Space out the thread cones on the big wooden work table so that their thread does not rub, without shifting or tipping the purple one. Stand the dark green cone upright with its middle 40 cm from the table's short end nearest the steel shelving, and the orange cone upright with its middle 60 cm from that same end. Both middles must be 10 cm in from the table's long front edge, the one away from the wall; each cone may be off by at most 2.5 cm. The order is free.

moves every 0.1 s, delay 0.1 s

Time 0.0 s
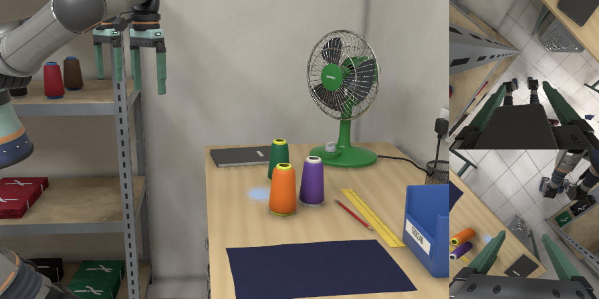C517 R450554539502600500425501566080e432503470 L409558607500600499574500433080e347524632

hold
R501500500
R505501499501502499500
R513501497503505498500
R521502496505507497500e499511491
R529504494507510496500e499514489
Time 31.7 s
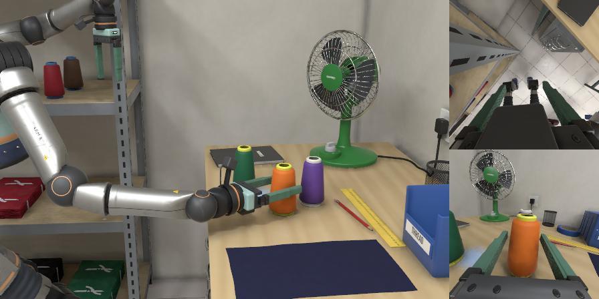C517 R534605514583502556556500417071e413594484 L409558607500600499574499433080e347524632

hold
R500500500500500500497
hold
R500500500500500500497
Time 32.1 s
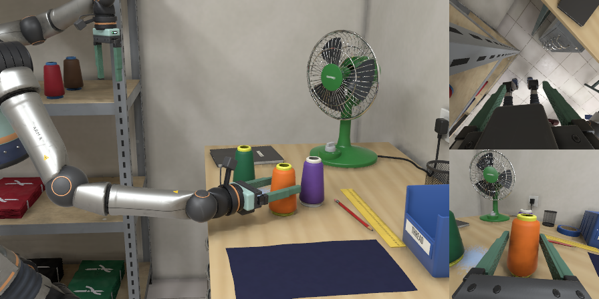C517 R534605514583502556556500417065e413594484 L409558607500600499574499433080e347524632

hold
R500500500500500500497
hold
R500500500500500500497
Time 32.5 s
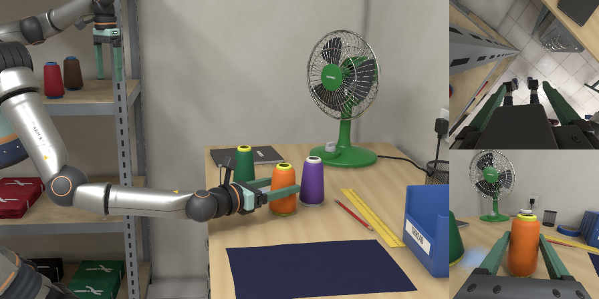C517 R534605514583502556556500417059e413594484 L409558607500600499574499433080e347524632

hold
R500500500500500500497
hold
R500500500500500500497
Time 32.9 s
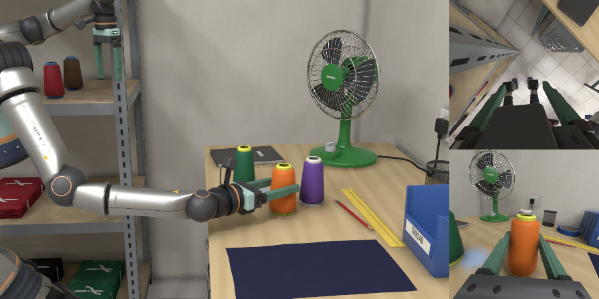C517 R534605514583502556556500417053e413594484 L409558607500600499574499433080e347524632

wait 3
R499498500
R498495500
R497492498
R494490495
R491491493
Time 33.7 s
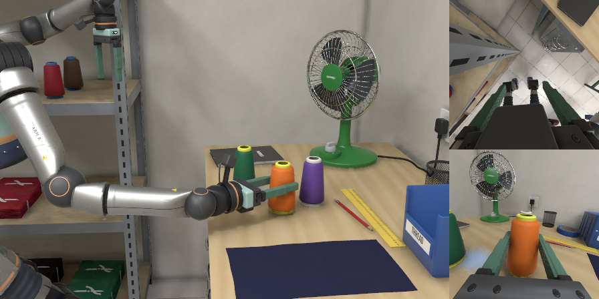C517 R533603514583502556556500417053e411594483 L409558607500600499574500433080e347524632

R489492491
R487494490
R486495490
R486497489
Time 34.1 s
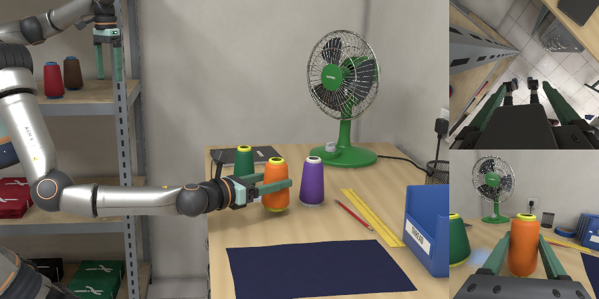C517 R528600510583502555555500417053e406594477 L409558607500600499574500433080e347524632

R486499488
R485500488
R485501489
R486503490
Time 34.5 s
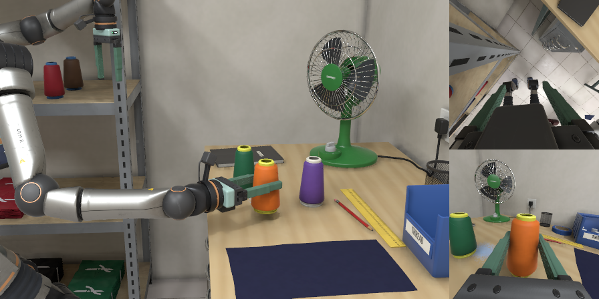C517 R522599505583502555555500417053e400595473 L409558607500600499574500433080e347524632

R488504490
R490506492
R492507494
R496507497
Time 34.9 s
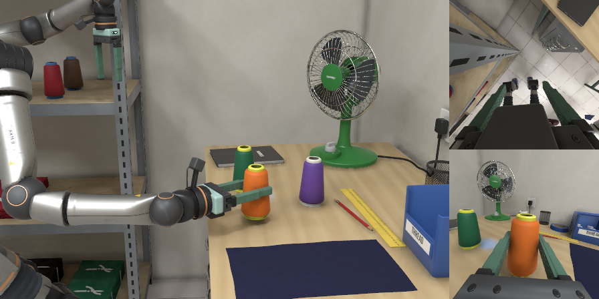C517 R516601501583502555555500417053e395596472 L409558607500600499574500433080e347524632

R498507499
hold
hold
hold
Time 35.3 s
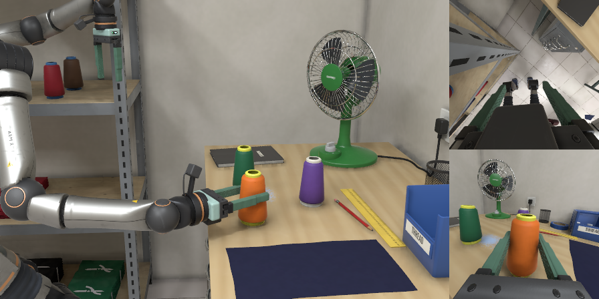C517 R515604500583502556556500417053e394596473 L409558607500600499574500433080e347524632

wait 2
R500500500
R499501500
R499502500
R500502500
hold
